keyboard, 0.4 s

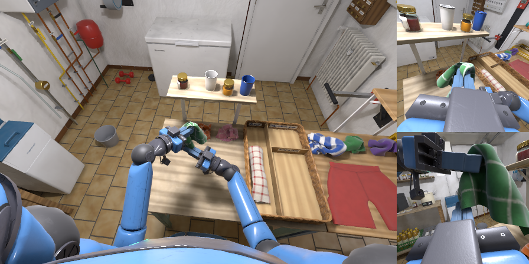R -52 650 384, -87 -25 42, 44 0 90, 6. L -36 565 419, 62 34 71, 75 0 -66, 6. Base. Head 6 54. Camera 918, 0 81 58, 100 0 0

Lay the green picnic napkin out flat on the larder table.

R> d5 r8 s2 k4 q1 l9 x3 L> a17 f13 s8 e5 x4
